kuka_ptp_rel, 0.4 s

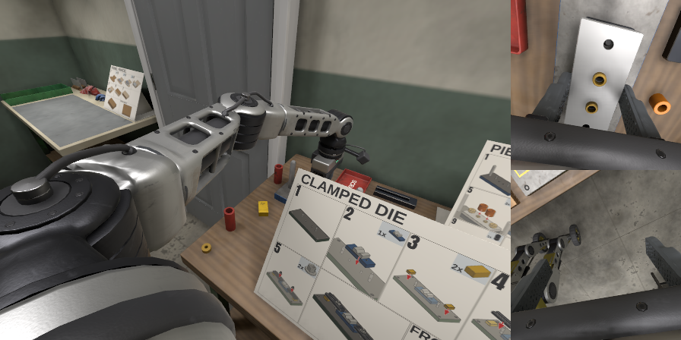R joints 101 -7 63 102 72 115 78, 306 -460 369, 0 0 -100, 0 -100 0, 110. L joints 86 36 -104 47 99 -75 -69, 580 354 82, 0 0 -100, -98 -20 0, 56. Torso joints 483. Base. Head 52 36. Camera 95 69 522, 50 64 -58, 79 -62 0

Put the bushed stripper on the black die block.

R: PTP_REL {A1 -0.07, A2 -0.14, A3 -0.03, A4 -0.15, A5 0.05, A6 0.06, A7 0.28}
L: PTP_REL {A1 -0.89, A2 -0.47, A3 0.16, A4 -0.99, A5 -0.01, A6 0.53, A7 -0.48}
L: GRIP(45.7)
